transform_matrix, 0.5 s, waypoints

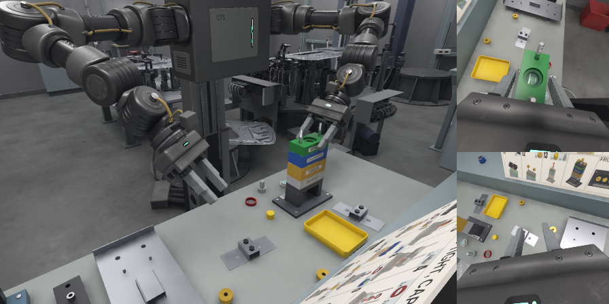R 578 -432 217, 61 35 -71, 50 -87 0, 37. L 531 -71 203, -3 -71 -71, -100 4 0, 66. Base. Camera 953 -681 528, -71 54 -45, 61 79 -2
right matrix: 0.615 0.497 0.613 0.578 0.354 -0.868 0.348 -0.432 0.705 0.003 -0.709 0.217; gripper: 0.037
left matrix: -0.027 -0.999 -0.026 0.531 -0.706 0.037 -0.707 -0.071 0.708 0.000 -0.706 0.203; gripper: 0.066
base: 0.000 0.000 0.000

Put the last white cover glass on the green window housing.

right matrix: 0.615 0.497 0.613 0.543 0.354 -0.868 0.348 -0.380 0.705 0.003 -0.709 0.197; gripper: 0.053
left matrix: -0.026 -0.999 -0.026 0.532 -0.705 0.037 -0.708 -0.021 0.709 0.000 -0.706 0.233
base: 0.000 0.000 0.001
